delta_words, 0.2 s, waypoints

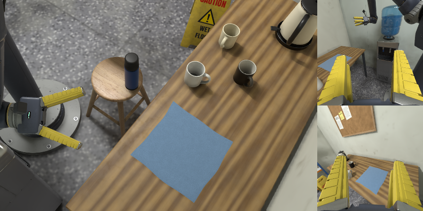R -139 765 341, 100 7 1, -1 33 -94, 110. L -175 846 957, -23 7 -97, -97 -6 23, 110. Camera 2003, 7 89 45, 100 -7 0

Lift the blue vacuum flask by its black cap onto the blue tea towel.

hold
